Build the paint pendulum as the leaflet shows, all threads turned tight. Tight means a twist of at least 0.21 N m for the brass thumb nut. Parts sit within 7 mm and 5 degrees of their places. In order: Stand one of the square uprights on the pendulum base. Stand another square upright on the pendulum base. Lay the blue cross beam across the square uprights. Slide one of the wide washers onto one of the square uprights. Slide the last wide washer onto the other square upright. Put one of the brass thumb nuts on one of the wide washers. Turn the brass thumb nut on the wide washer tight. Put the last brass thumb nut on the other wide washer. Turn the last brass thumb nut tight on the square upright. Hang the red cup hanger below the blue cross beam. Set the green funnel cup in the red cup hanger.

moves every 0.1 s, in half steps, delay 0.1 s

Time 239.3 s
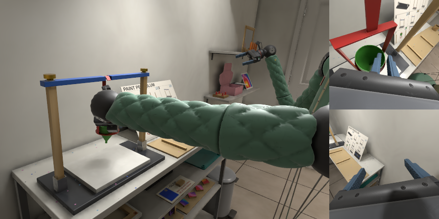C517 R635515636406534498485464592110e742607613 L462572432494557582599497510018e571528317

L504492499
L504488495
L504482487
L505476475
L508466461
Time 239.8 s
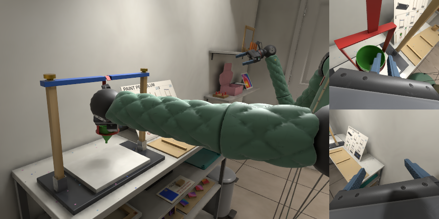C517 R635515636406534498485464592110e742607613 L462571430494557582599497510018e572528317

L508460446
L517458434500500500514
L535460425
L547466424500500500529
L555470429
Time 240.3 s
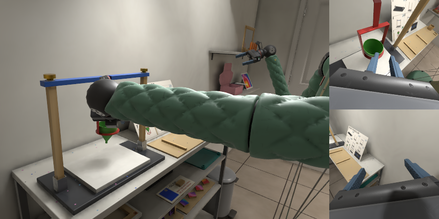C517 R635515636406534498485464592110e742607613 L466561414493557582599497510032e580522308

L550476438500500500509
L539482451
L528488469
L515492484
L508494494
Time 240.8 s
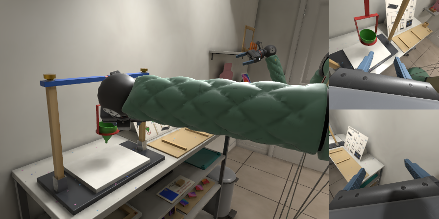C517 R635515636406534498485464592110e742607613 L477556400493557582599497510058e593515298

hold
L504496501500500500503
hold
hold
hold
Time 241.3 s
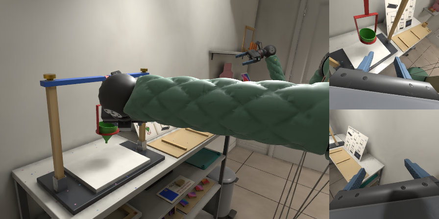C517 R635515636406534498485464592110e742607613 L477556398493557582599497510060e594515297

hold
hold
L497498510502500501495
L490500520502500501481
L474506538504500501500
L461508555508500502486e444524540
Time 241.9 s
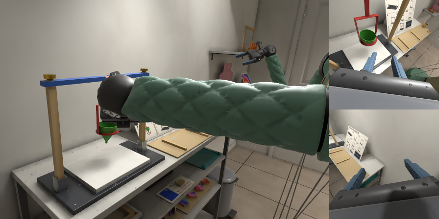C517 R635515636406534498485464592110e742607613 L475557401493556582599497510042e592516298

L456512564508500502500e440528547
L458510565508500502493
L467518563506500502500
L475518557506500502500
L485522552
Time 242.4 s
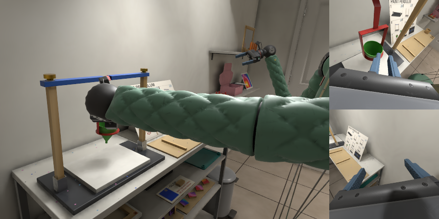C517 R635515636406534498485464592110e742607613 L463562419493550586600497509021e578524310

L493524544
L499522537
L502520534
L502516530
L501512525
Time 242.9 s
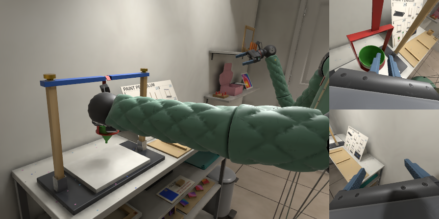C517 R635515636406534498485464592110e742607613 L462569429493550586600497509021e574527315

L501508519
L501504511
L502500507
hold
hold
